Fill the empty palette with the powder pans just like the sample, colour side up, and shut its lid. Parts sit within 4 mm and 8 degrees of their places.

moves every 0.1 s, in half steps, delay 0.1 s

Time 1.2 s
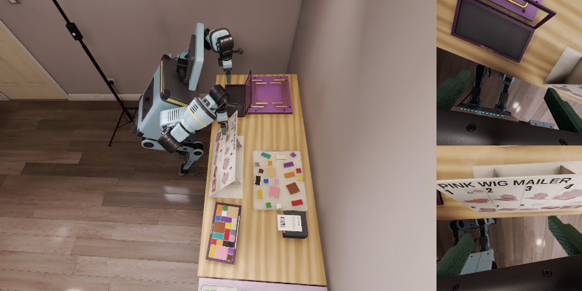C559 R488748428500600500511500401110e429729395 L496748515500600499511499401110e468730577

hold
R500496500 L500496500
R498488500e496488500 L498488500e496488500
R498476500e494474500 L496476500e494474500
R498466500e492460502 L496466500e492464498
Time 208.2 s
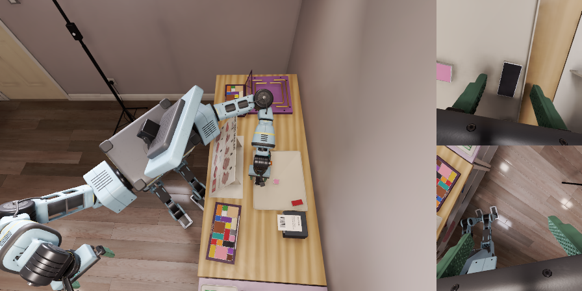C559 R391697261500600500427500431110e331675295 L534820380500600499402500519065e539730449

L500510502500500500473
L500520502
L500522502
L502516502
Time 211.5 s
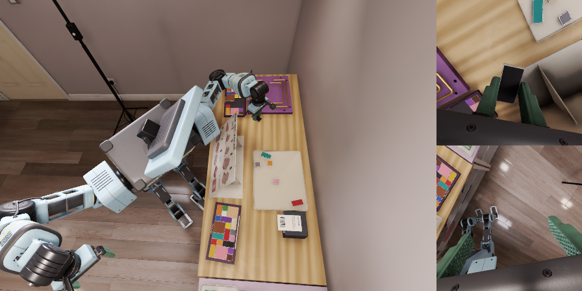C559 R391697261500600500427500431110e331675295 L534772459500600499433499426029e479745507

L462504590502462500500
L460516591500462500500e402500511
L461526591500462500500e403486505
L461534591502464502500e408496500
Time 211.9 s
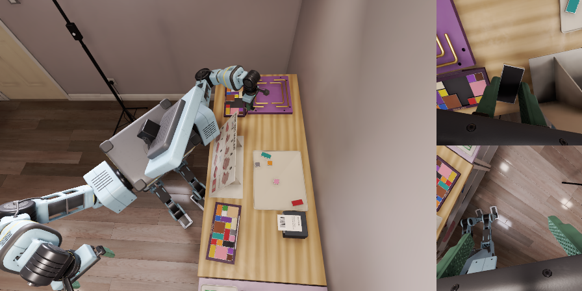C559 R391697261500600500427500431110e331675295 L525775479500600499457499410029e459745509

Re498498498 L462542588500466500500e421514493
L467554585500466500500
L471566582500468500500
L474574577502472500500
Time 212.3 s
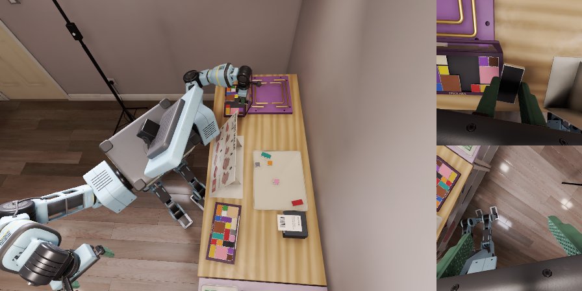C559 R391697261500600500427500431110e331675295 L518786498500600499481499402029e443749507

L477578573502474500500
L482584569502480500500
L488588566
L492586555e497546486
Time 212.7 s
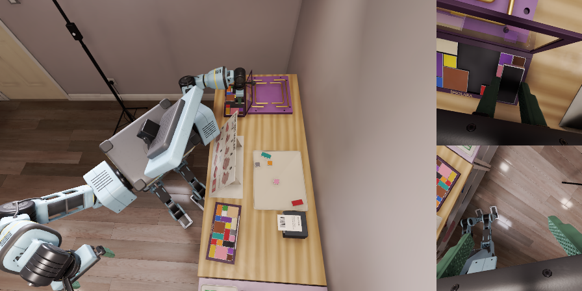C559 R391697261500600500427500431110e331675295 L514804513500600500495500400029e437756504

L493580544e501544487
L499568531e504532491
L502550518
L502530508
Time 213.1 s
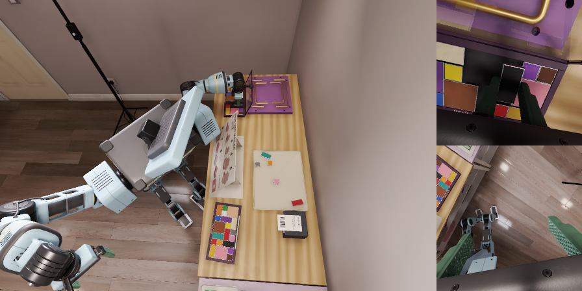C559 R391697261500600500427500431110e331675295 L513819520500600500495500400029e438763502

L502512502500500500500
hold
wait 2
L498502498
L497504497
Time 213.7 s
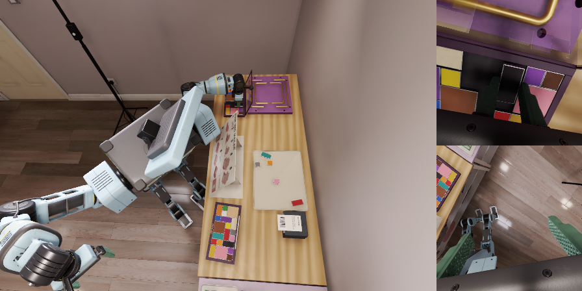C559 R391697261500600500427500431110e331675295 L513821521500600500495500400029e438764502

L497510497
L499512496
L500510498
hold
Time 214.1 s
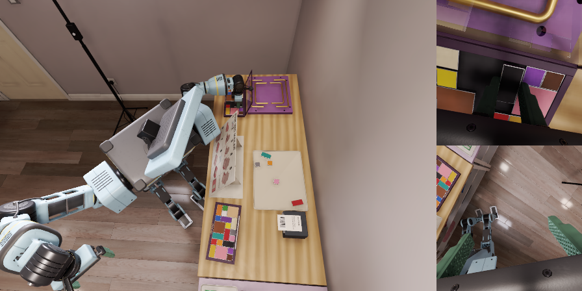C559 R391697261500600500427500431110e331675295 L513823520500600500495500400029e438765501

L503502497
L507500492
hold
hold
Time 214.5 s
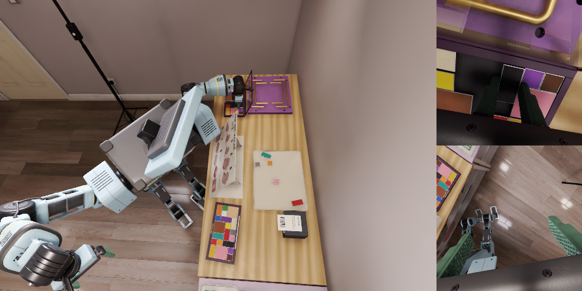C559 R391697261500600500427500431110e331675295 L513823519500600500495500400029e438765502

hold
L501498496498500500515
L501498496498500500509
hold
hold
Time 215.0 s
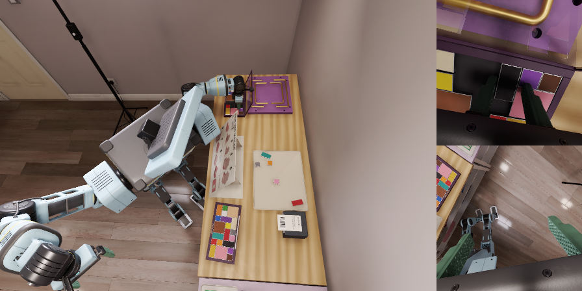C559 R391697261500600500427500431110e331675295 L514823519500600500494500400038e439765502

L500492500
L500476498
L497456486
L497438470
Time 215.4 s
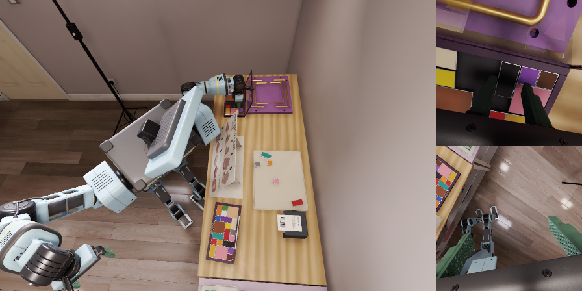C559 R391697261500600500427500431110e331675295 L513818517500600500494500400038e438763502

L499430451500504500500
L501428432500512500500
L508432423500522500500
L515436417500530500500
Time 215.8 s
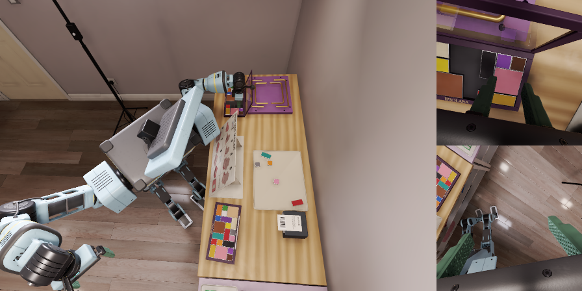C559 R391697261500600500427500431110e331675295 L514803504500600500486500401038e437758504

L527446416498536500500
L538458422498536500500
L550470428500536500500
L557480432500536500500
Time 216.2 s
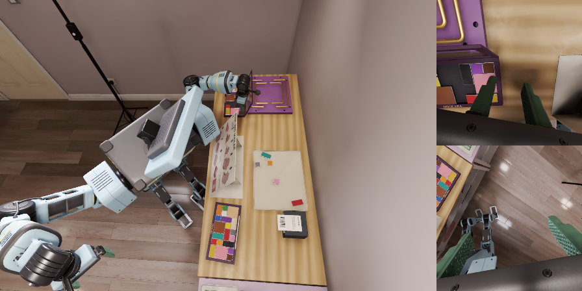C559 R391697261500600500427500431110e331675295 L522793487500600500460500408038e448754507

L560486436498538500500
L560488440498536500500
L559492440500536500500
L554498437500536500500
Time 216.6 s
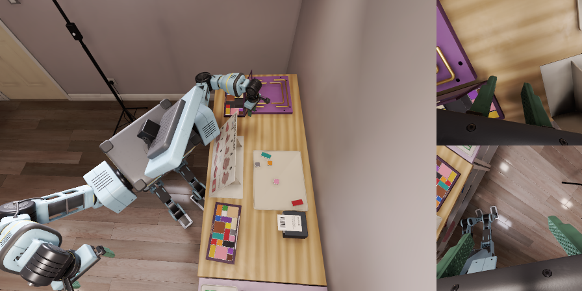C559 R391697261500600500427500431110e331675295 L534790474500600500437500423038e467751508

L547504434500536500500
L540508430500536500500
L537510428500536498500
L535512427500536498500
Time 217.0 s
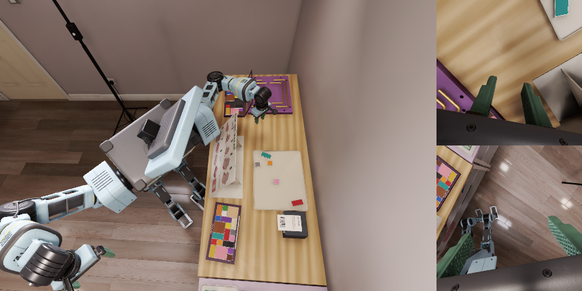C559 R391697261500600500427500431110e331675295 L544792459500600500418500443038e483749505

L531514426500536500500
L526518425498536500500
L522524423498536500500
L519528420500536498500
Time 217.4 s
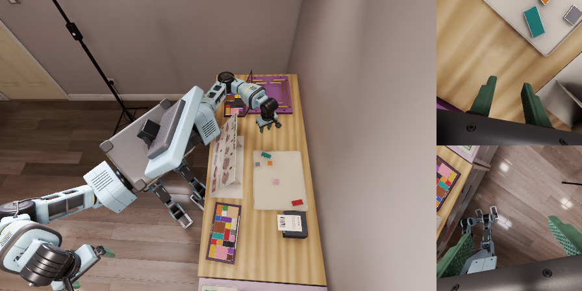C559 R391697261500600500427500431110e331675295 L549796442499600500406499467038e498747499

L517534418500536498500
L513542419498536500500
L511550418498536500500
L510556416500536500500
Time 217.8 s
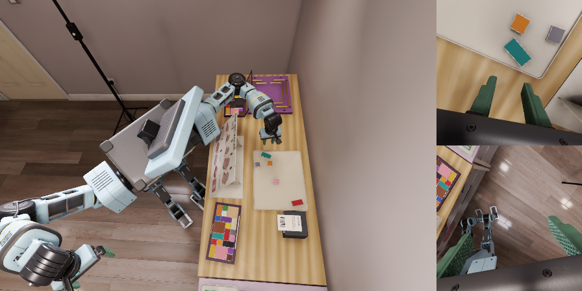C559 R391697261500600500427500431110e331675295 L553805425499600500400499493038e512742490

L510556422500530498500
L508556433498520498500
L505550450498512500500
L503540469
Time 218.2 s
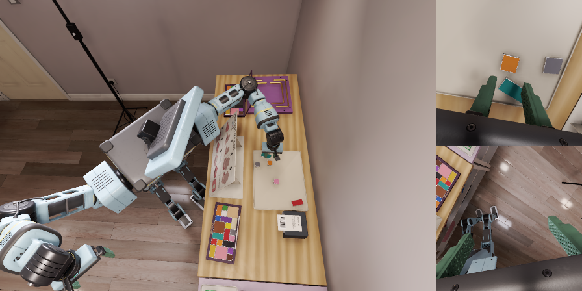C559 R391697261500600500427500431110e331675295 L554817410500600500401500510038e525738477

L500526484
L501510494
hold
hold
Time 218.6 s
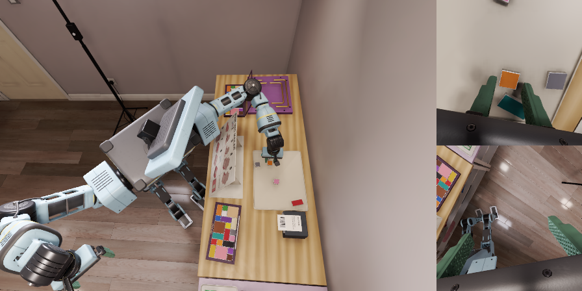C559 R391697261500600500427500431110e331675295 L554820408500600500401500511038e527737475

L500510500
L500518498
L498520498
L498514500
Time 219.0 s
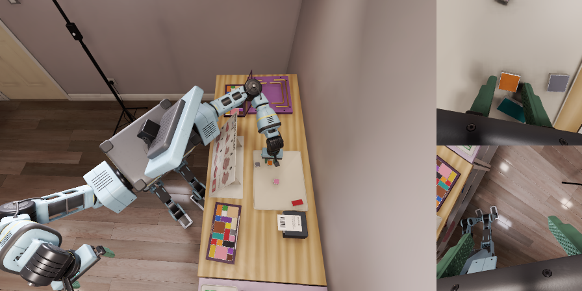C559 R391697261500600500427500431110e331675295 L554823408500600500401500511038e528737474

L500510500
hold
L500502500
hold
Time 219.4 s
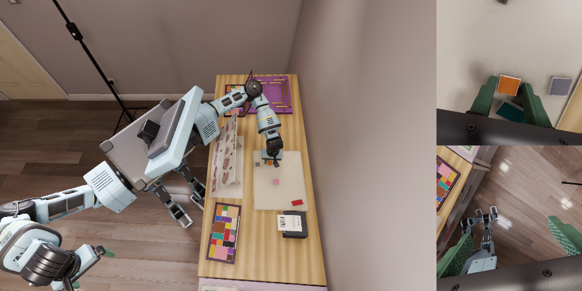C559 R391697261500600500427500431110e331675295 L554824408500600500401500511038e528737473

hold
L500500500500500500487
hold
hold
hold
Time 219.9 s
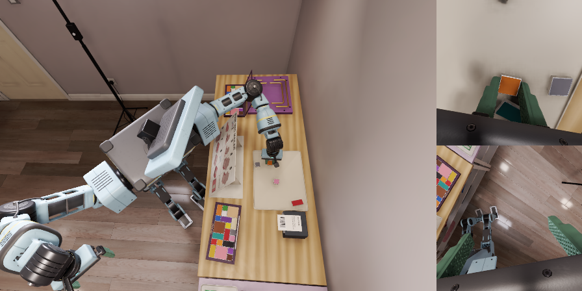C559 R391697261500600500427500431110e331675295 L554824408500600499401500511029e528737473

L500490502
L501472506500500500495
L500450518500498500500
L498432539500492500500
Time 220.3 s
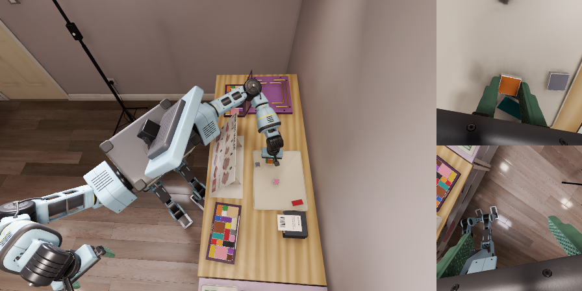C559 R391697261500600500427500431110e331675295 L554819410500600500401500510029e526738477

L496422558500484500500
L493422569500474500500e436542561
L488424576502468500500e434546555
L485426583502464502500
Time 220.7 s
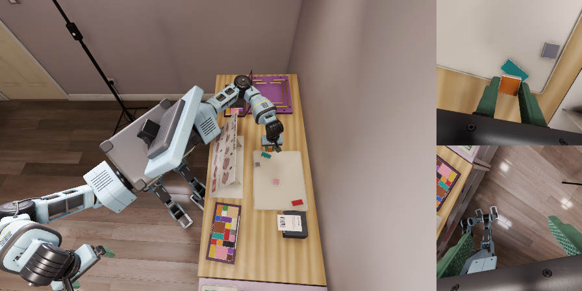C559 R391697261500600500427500431110e331675295 L553802424501600499400501493029e512746490

L484434587502462502500
L482440586500460502500
L475448583500460502500e441516531
L469456583502460502500e436492537
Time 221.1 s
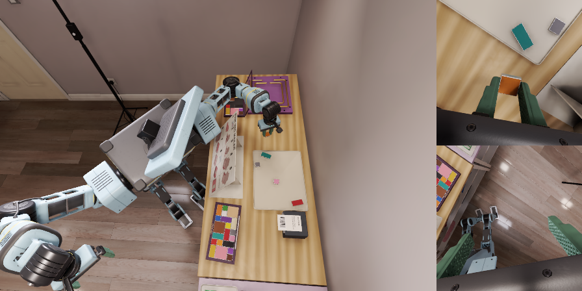C559 R391697261500600500427500431110e331675295 L549788442500600499406500465029e498753498

L465462581502462502500e432472537
L462464580502462500500e428476534
L460468578500462500500e428494526
L458472577500460500500e425494523
